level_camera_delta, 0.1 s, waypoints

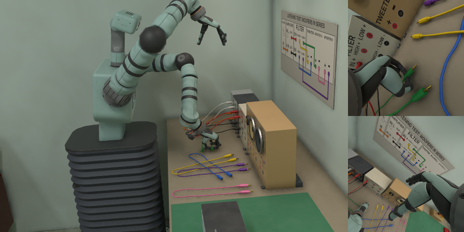R 129 257 1599, -6 99 10, 100 6 -4, 81, tips 13 -10 103, 18 89 104, 3 90 105. L 111 762 1668, -1 98 21, -100 0 -3, 0, tips 15 -29 89, 16 -48 91, 6 -36 56. Base. Camera 1562, -3 33 94, 100 9 0

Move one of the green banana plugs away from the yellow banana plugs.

R500500500500500500500 L479448508500500500499t501490495i502511495m500500498 B500501500
